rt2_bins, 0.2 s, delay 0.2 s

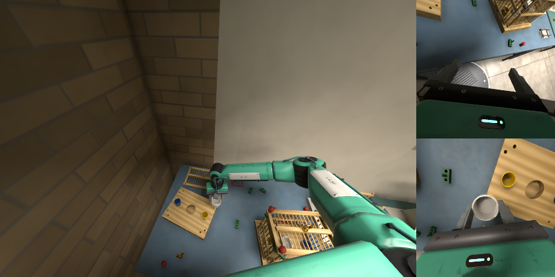R 496 -126 119, -20 3 -98, 11 99 1, 54. L 114 15 168, 30 -66 -69, -70 -64 32, 110. Base. Head -10 40. Camera 137 -15 891, 75 -13 -65, -17 -98 0

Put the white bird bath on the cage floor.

0 132 171 117 129 130 93 152 128 128 128 128 128 128 0 128 128 128 128 128
